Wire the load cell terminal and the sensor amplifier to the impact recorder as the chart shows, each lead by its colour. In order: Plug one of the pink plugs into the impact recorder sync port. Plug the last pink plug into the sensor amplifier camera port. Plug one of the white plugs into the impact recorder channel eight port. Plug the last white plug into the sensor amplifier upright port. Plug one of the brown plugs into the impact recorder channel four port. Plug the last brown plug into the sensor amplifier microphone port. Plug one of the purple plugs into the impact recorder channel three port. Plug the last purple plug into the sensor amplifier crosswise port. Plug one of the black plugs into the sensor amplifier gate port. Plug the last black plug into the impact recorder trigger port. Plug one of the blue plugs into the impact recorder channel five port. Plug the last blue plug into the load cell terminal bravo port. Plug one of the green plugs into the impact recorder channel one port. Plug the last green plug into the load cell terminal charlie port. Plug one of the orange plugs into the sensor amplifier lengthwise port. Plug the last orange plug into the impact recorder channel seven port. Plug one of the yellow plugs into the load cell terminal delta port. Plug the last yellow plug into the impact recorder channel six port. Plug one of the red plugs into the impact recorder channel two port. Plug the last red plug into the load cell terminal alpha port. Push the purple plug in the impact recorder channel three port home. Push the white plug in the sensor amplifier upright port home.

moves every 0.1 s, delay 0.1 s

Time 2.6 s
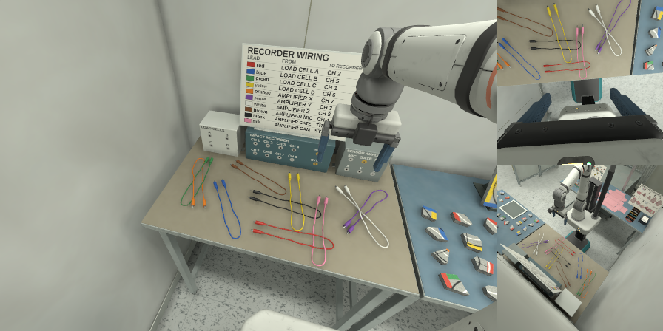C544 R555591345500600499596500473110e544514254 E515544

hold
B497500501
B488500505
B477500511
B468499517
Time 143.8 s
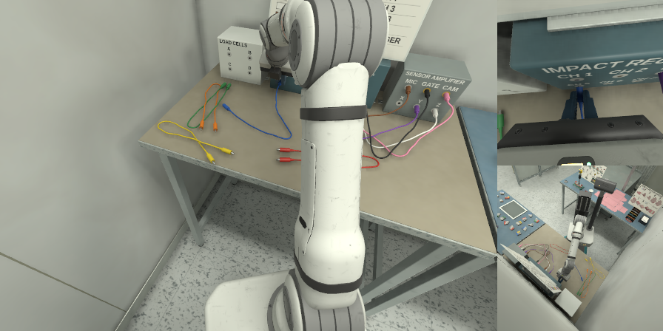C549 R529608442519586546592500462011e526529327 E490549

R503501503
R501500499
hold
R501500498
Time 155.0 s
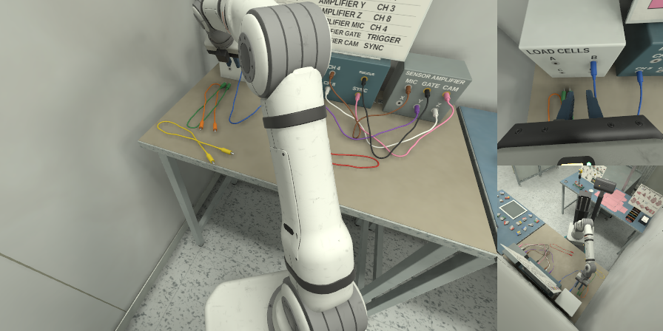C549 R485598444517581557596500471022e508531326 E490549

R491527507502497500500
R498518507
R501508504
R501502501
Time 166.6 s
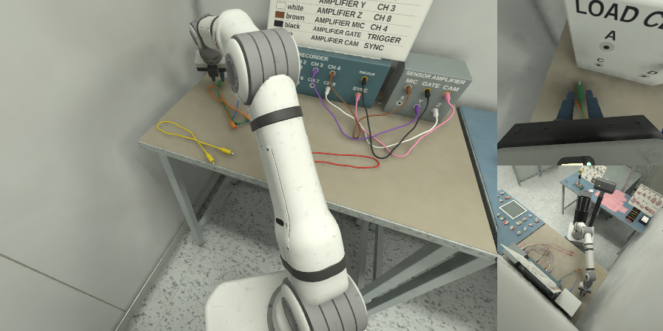C549 R474613453502587550600499497022e505543339 E490549

R501513504
R500511502
R500505500
hold
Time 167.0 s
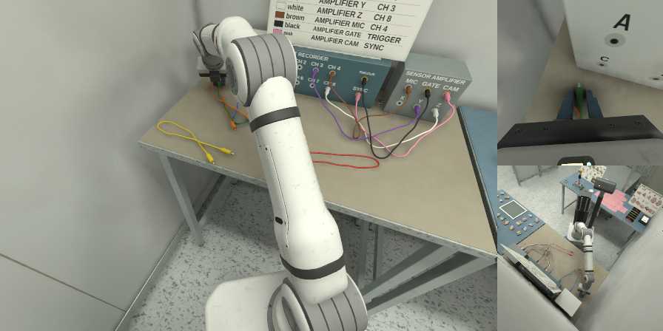C549 R474617455502586550600500497022e504544340 E490549

hold
R500502500499500500478
hold
hold
R500502500
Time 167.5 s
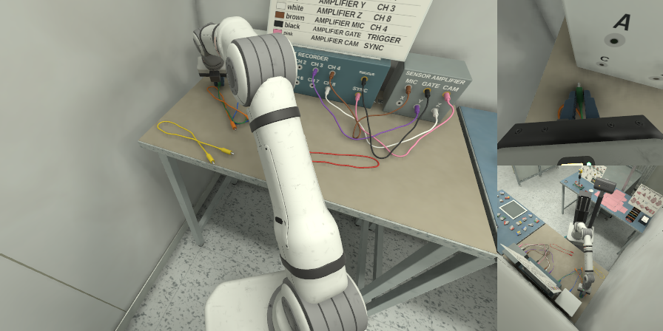C549 R474617455502587550600500497011e504544341 E490549

hold
hold
R500494498
R500485496
R500472491501503500500
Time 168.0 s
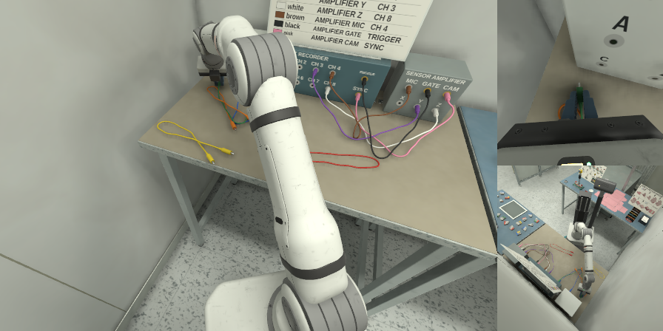C549 R474614454502587550600500497011e505543339 E490549

R501466487501508500500
R502474485501516500500
R503489488501522500500
R507503501501521500500
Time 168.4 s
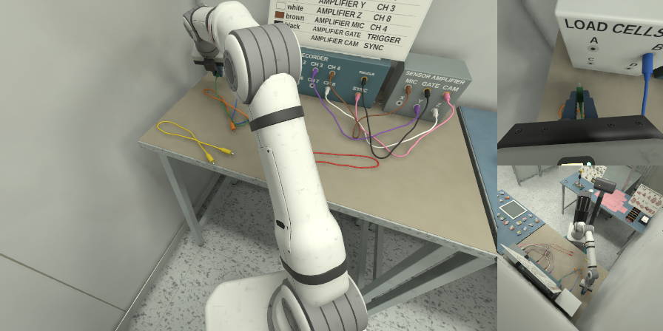C549 R474604448512586550597500475011e503539334 E490549

R511510514501516499500
R511511518500508499500
R507508515
R504503508
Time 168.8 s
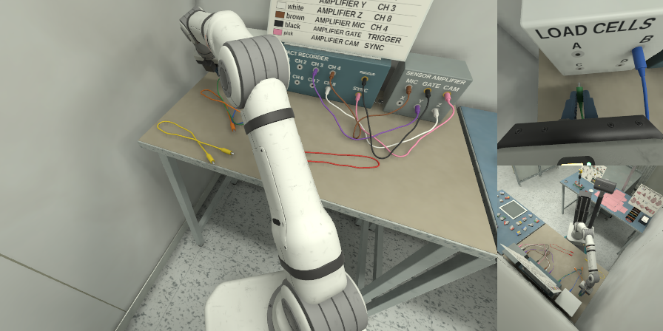C549 R478608454520586548592499461011e502546341 E490549

hold
R500499500501500500500
hold
hold
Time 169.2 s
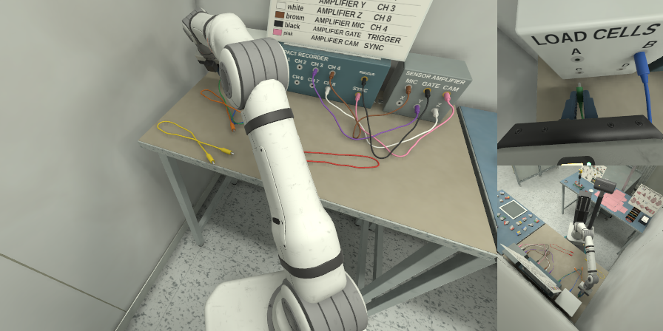C549 R479608455520585548592500461011e502546341 E490549

R503499504
R507498509
R507499512
R506500510
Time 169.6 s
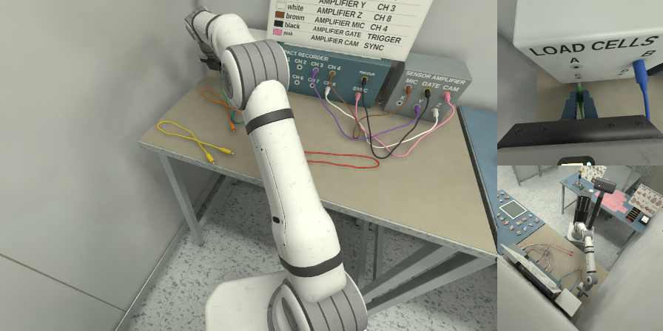C549 R481608458520585548592500462011e502549344 E490549

R505501509
R505501509
R505502510
R506502511
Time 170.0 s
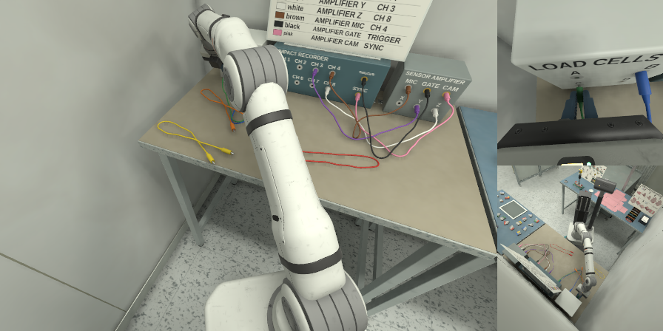C549 R482608461520586547592500462011e503552347 E490549

R505502510
R504502507
R503502503
R501501499
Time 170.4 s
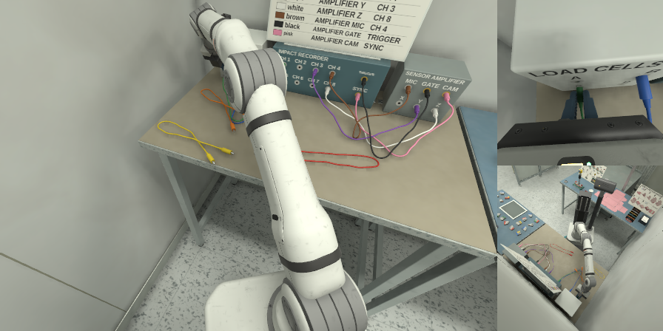C549 R482608462520586547592500462011e503552347 E490549

R501501498
hold
hold
R501501498499501500511
hold
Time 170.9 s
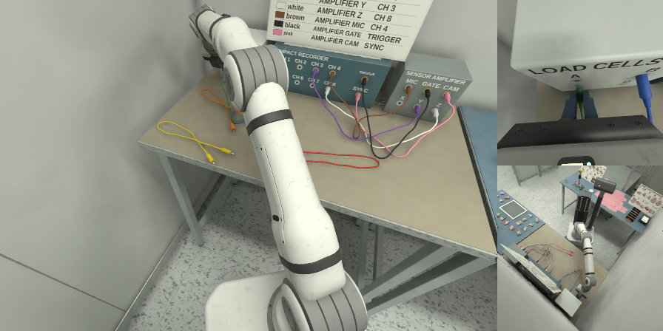C549 R482608461520585549592500462011e503551346 E490549

hold
R500500499500500500500
R499498499500500500517
R497493494
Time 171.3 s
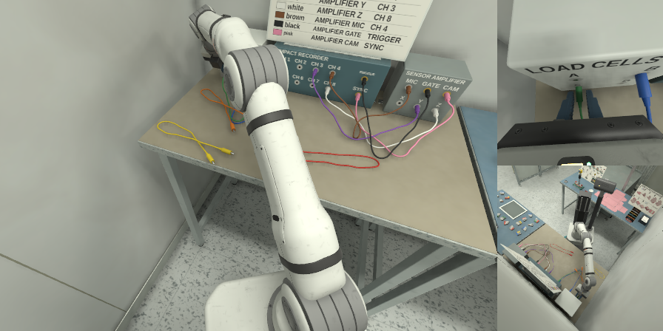C549 R482608461520585548592500461031e503551346 E490549

R495486487500499500500
R493478478500493500500
R493474471500486500500
R496477470500478500500
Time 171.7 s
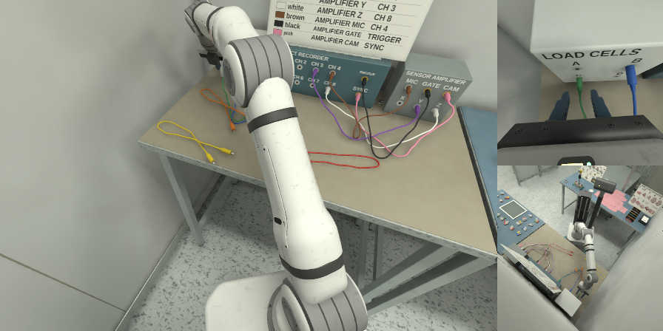C549 R479600452515585550596500472039e505541336 E490549

R499483474500472500500
R502488478500470500500
R502490479500470500500
R501493483500475500500
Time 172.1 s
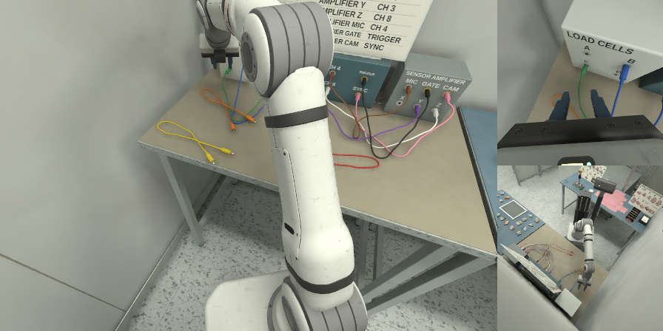C549 R479594442492585552599500515039e513529324 E490549

R501496488500481500500
R500498491500484500500
R501497490500483500500
R501497487500477500500
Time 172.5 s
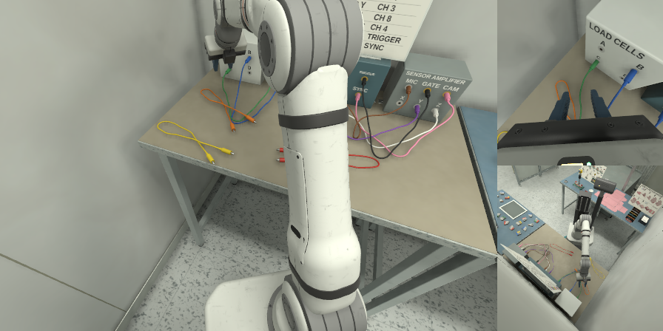C549 R480593437478585549591500541039e517526320 E490549

R502497484500472500500
R503499483500469500500
R503499483500468500500
R503501484500468500500
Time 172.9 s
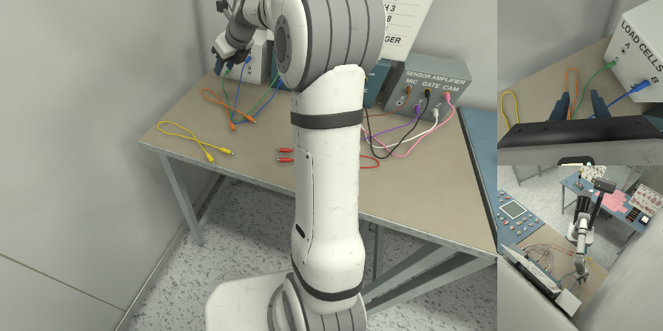C549 R481592430459585534565500576039e521525320 E490549

R503502485500468499500
R504503485500469499500
R504504485500469500500
R505504485500468500500
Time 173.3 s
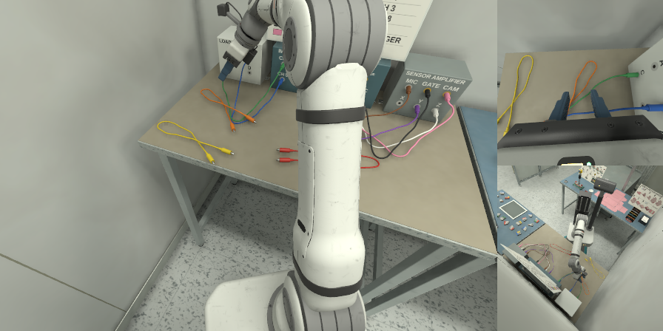C549 R482593423448585512522500597039e524528325 E490549

R504505485500468500500
R505505484499469501500
R506504484499469501500
R506505483500469501500
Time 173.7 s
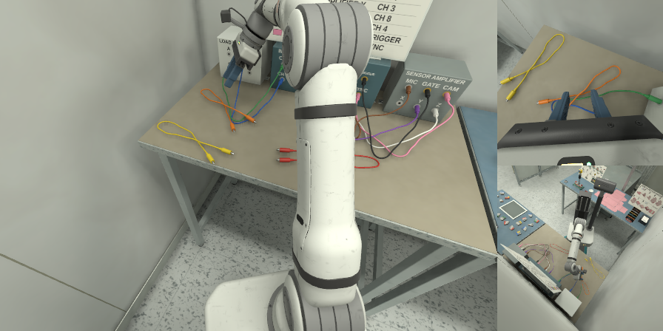C549 R484595416448584486475500597039e524533332 E490549

R505506482500469501500
R506505481499469502500
R506506480498469502500
R507508478497469502500
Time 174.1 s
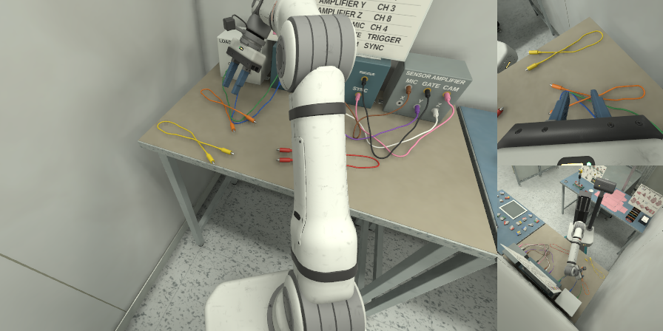C549 R487597408458582463433500575039e522538338 E490549

R506509477497470502500
R505514476496473502500
R503518476497477501500
R500519482498486501500
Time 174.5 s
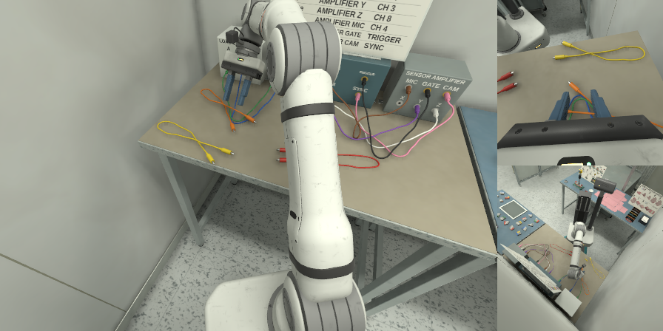C549 R489603397474579445409500542039e519540340 E490549

R498516489499494500500
R499509495
hold
hold
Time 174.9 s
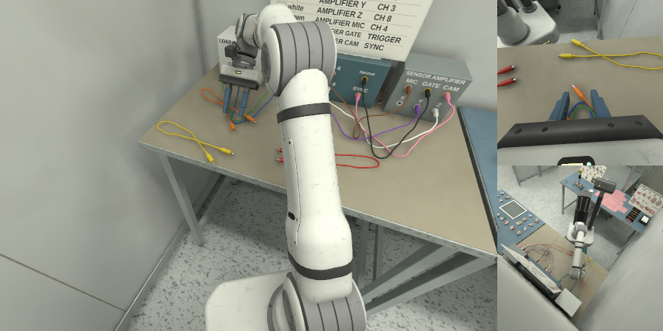C549 R488608394477579442407500537039e518540339 E490549

hold
R500505498500496500494
R500511495500491500500
R500516493500490500500
R500517493500491500500
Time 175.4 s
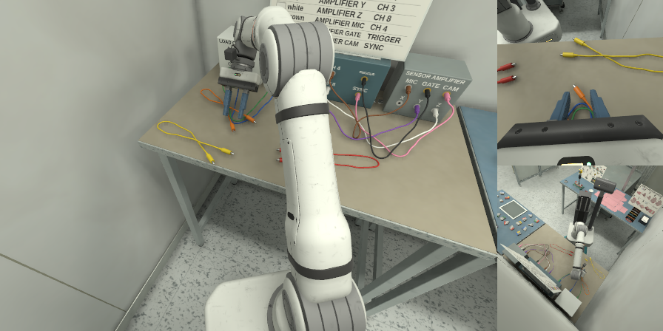C549 R489611393482579441404500529033e516540340 E490549

R500515495
R499512498
R500506499
hold
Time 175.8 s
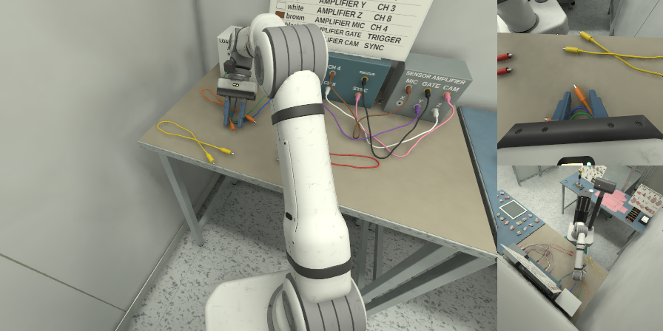C549 R488617391486579440403500523033e515541340 E490549

R500502500500500500467
hold
hold
hold
hold
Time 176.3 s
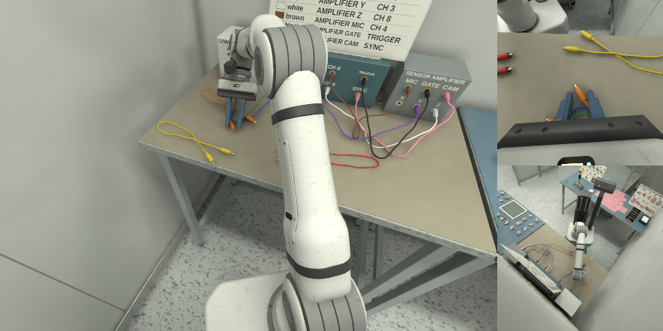C549 R489616391486578440403501523017e515541341 E490549

hold
hold
hold
hold
hold
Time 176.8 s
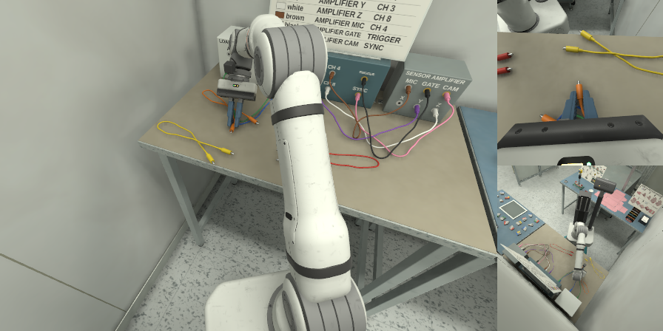C549 R488616391486578440403501523011e515541341 E490549

R500493501
R501482503
R504467504501503500500
R508457503500507500500
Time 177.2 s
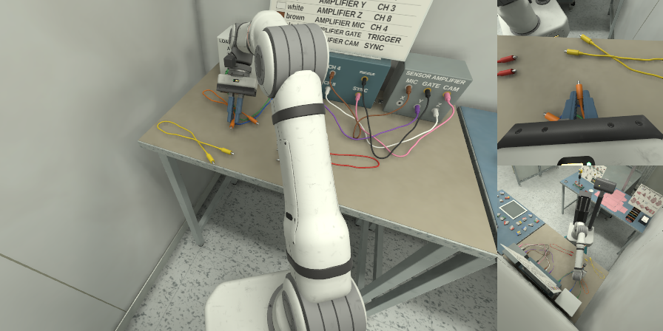C549 R489609393485579440403500525011e516540339 E490549

R516451497500515500500
R523449490500524500500
R527448486500529501500
R528449486499530501500
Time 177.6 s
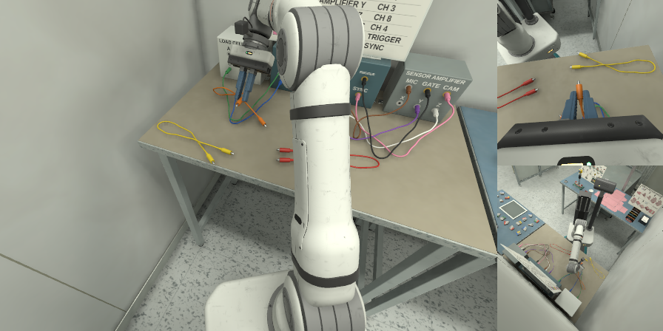C549 R498587390466579449416500554011e525530328 E490549

R529451486499530500500
R531452485500530500500
R533454485500531500500
R536457487500531500500
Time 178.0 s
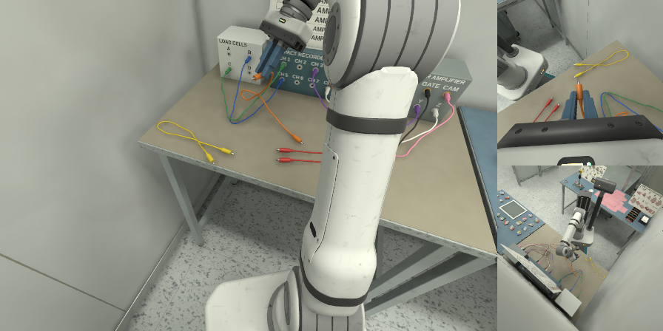C549 R511566383446579469450500587011e534520309 E490549

R539461487500531500500
R541464487499531500500
R543467487499531500500
R544470488500531499500
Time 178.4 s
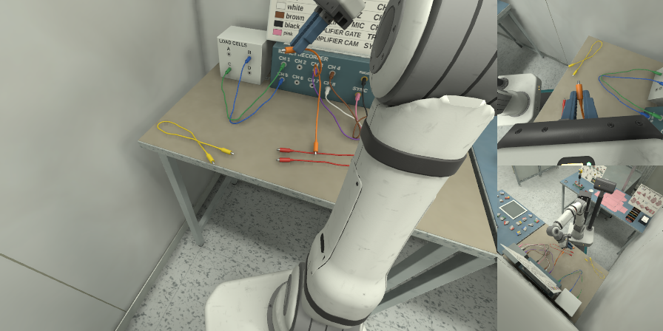C549 R529550378438578497496500600011e537515291 E490549

R547473488500531499500
R549475489500531500500
R550476490500531500500
R550476489500532499500
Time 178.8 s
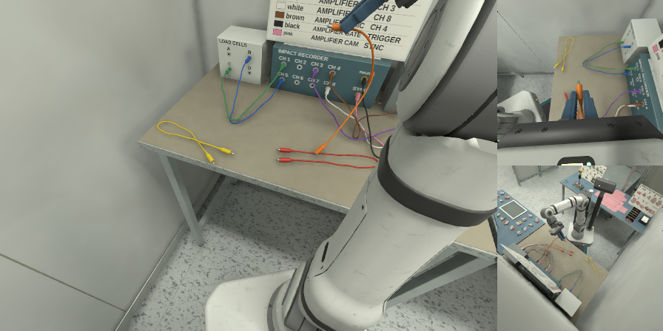C549 R551539372444578526542500591011e536513280 E490549

R550477488500532499500
R551477489500531499500
R552477489500531499500
R552476489500532500500
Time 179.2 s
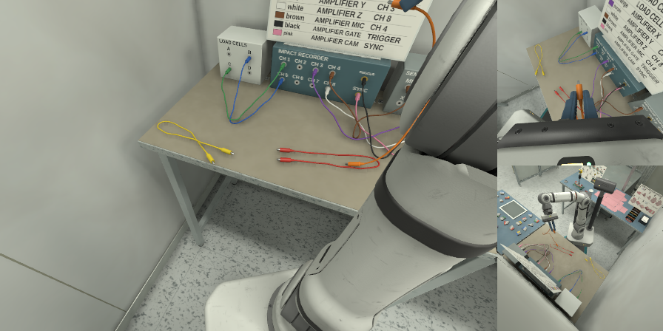C549 R573528367462579549579500561011e534513275 E490549

R551476488500532500500
R552477489499532499500
R552480490499532499500
R551486491500531499500
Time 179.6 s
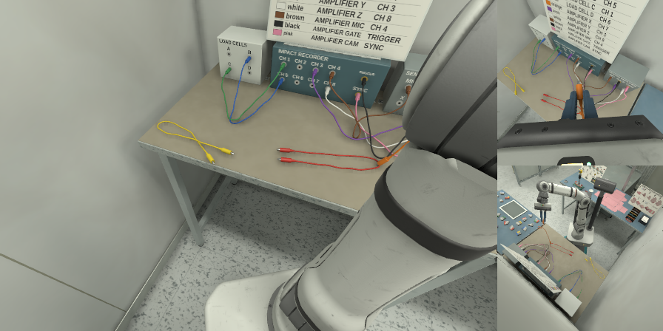C549 R595518361489579560599501516011e535513275 E490549

R545505497500530499500
R537526505500527499500
R522544513500519500500
R509554517500512500500
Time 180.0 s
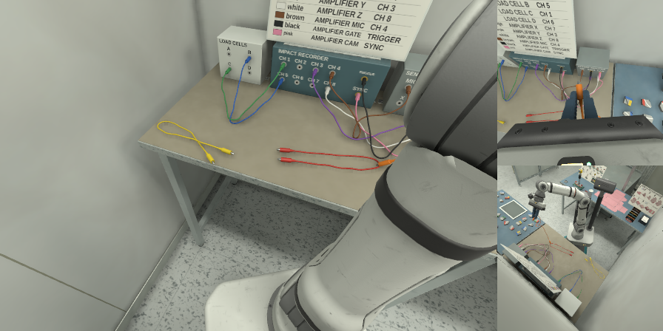C549 R611527362513579560598501478011e533513274 E490549

R502559519500508499500
R500560519499506499500
R500561519499506500500
R499561519500506500500
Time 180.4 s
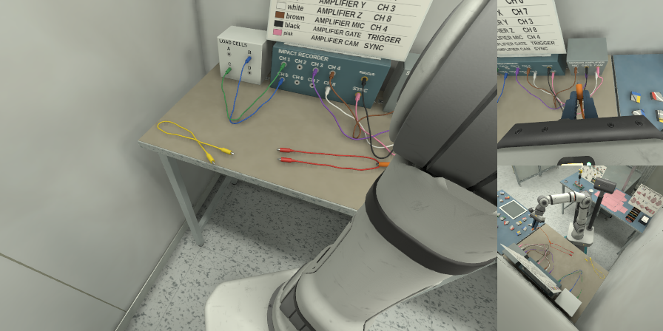C549 R612553370520579558594500467011e532513273 E490549

R499560518500506499500
R499560517500505500500
R499561516500504500500
R499561514499503500500
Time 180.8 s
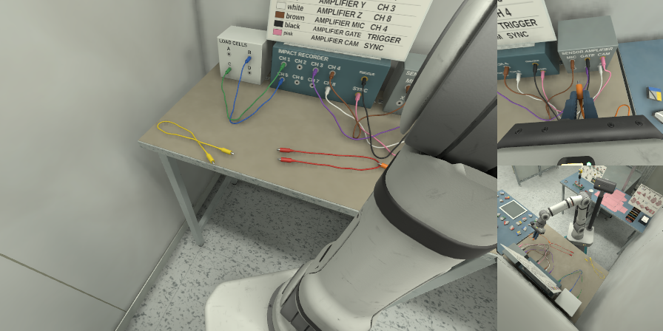C549 R611579377525579556591500459011e535513277 E490549

R499559513
R501556514
R505544520
R509529526
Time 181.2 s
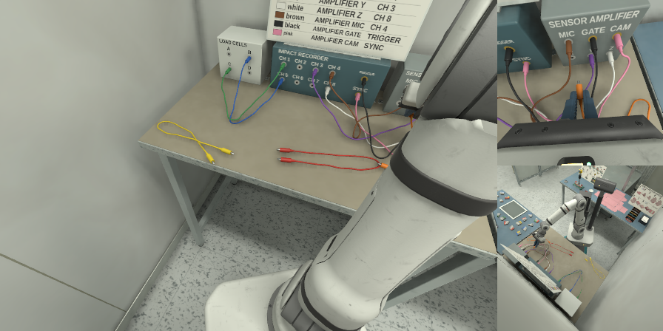C549 R612603384526579555591500458011e544515288 E490549

R511517528
R510508526
R501503520500500500500
R493501513
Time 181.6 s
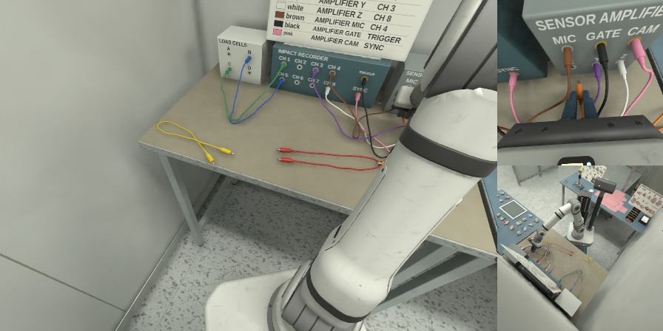C549 R615608395525580555591500458011e550518297 E490549

R493500507
hold
hold
hold
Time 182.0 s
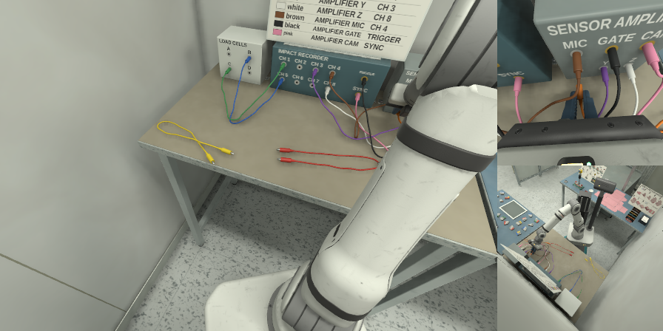C549 R614608397525579555591500458011e550518298 E490549

hold
R504500505
R507499510
R508500512
R506499511
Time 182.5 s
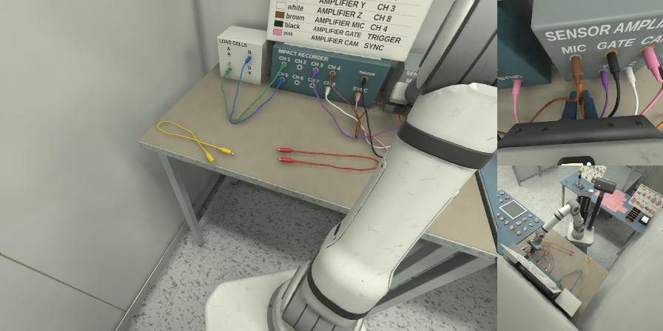C549 R616608399525580555591500458011e552519301 E490549

R504500509
R503499508
R503499507
R503499505
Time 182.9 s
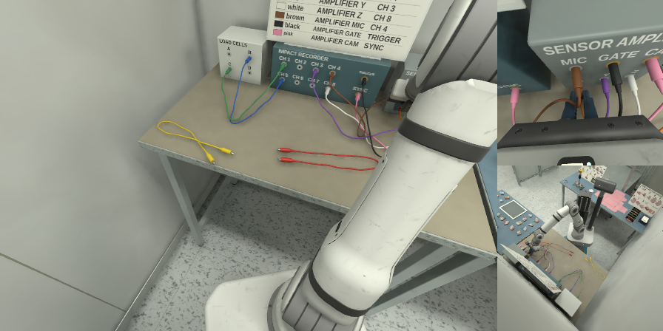C549 R617608402525580554591500459011e553520303 E490549

hold
hold
R504500507
R505500509
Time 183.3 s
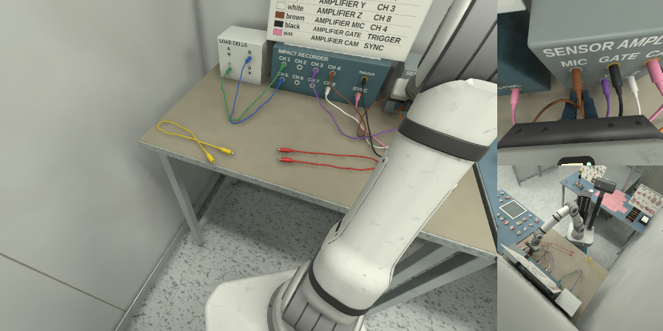C549 R617608403525580554591500459011e554520304 E490549

R505501511
R505501509
R505501509
hold
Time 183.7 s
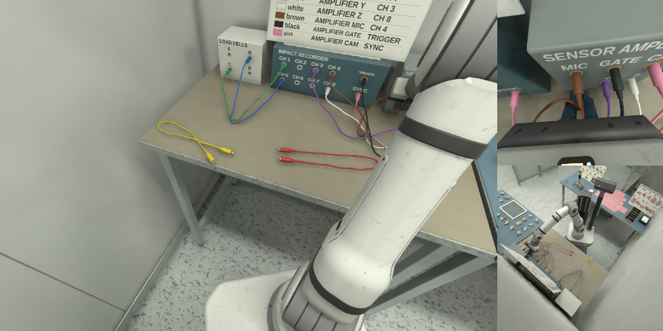C549 R618608404524581554591500459011e554521305 E490549

hold
R502501503
R500500498
R500500497
hold
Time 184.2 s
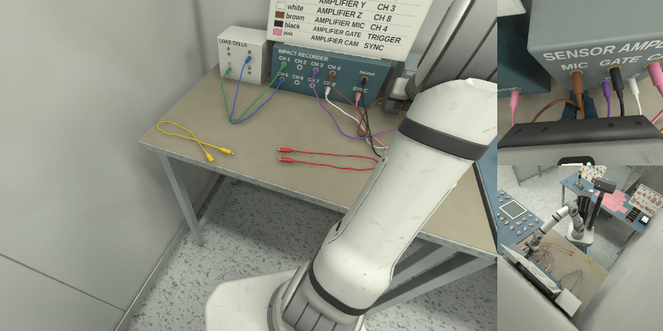C549 R617608403525579555591500458011e553520303 E490549

hold
R500500497499501500511
hold
R500500497500500500500
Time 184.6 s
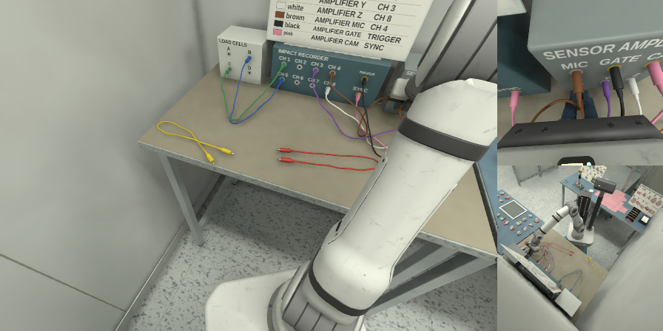C549 R617608403526579555591500458011e553520303 E490549

hold
hold
hold
R498496496
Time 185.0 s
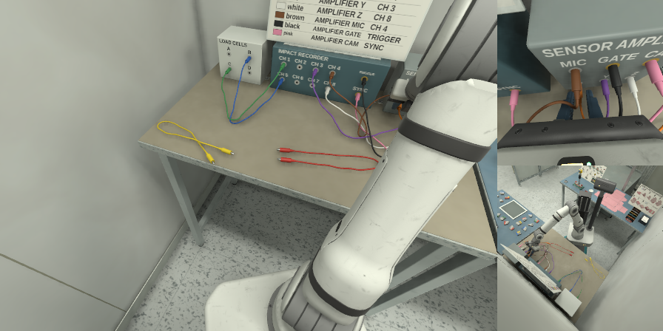C549 R617608402526579555591500458022e553520303 E490549

R495490491
R492482481499497500500
R488475469498492501500
R485476460497485501500
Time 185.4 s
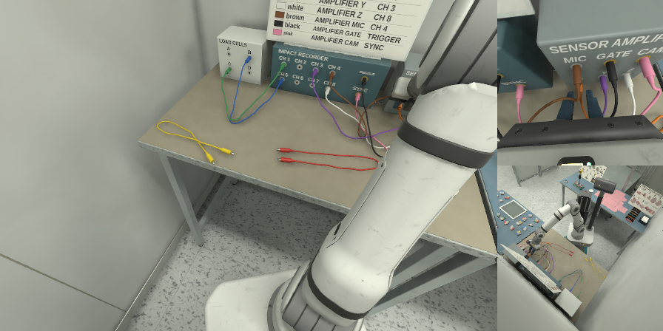C549 R615603396524580555592500461022e548517294 E490549

R483481456496476501500
R483488457495469501500
R485492461496467501500
R487496465496467500500
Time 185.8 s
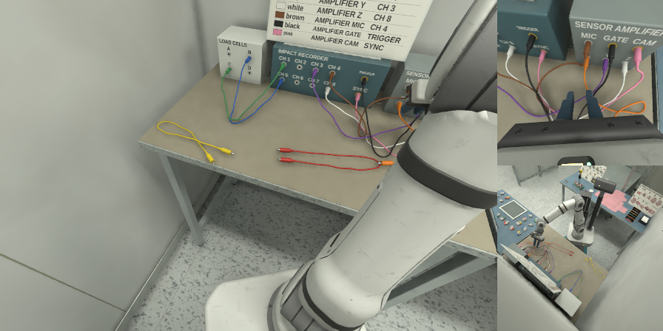C549 R607595378502583556600500498022e544514284 E490549

R489498469497467500500
R490500473498467500500
R492502476499467500500
R493502477500467500500
